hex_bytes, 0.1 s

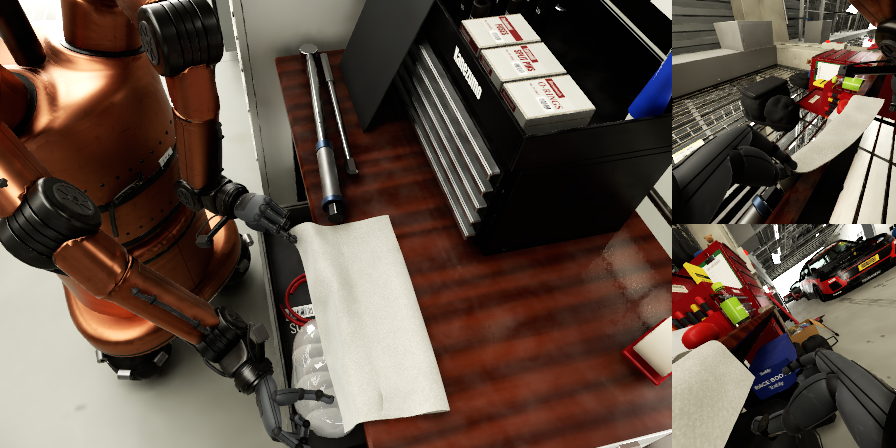R -13 787 211, 97 17 -15, -17 7 -98, 43, tips 12 1 104, 13 77 105, 5 36 62, -8 34 55. L -69 694 488, 83 41 -38, -25 88 41, 0, tips 6 -40 103, 15 -41 105, 5 -38 53, -8 -37 47. Camera 1417, 1 80 60, 100 -1 0

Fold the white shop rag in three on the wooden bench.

7F47DF86D8048108A976F800800800800800800800800800800800800800800800800800800FFF800800800800800800800800800800800800
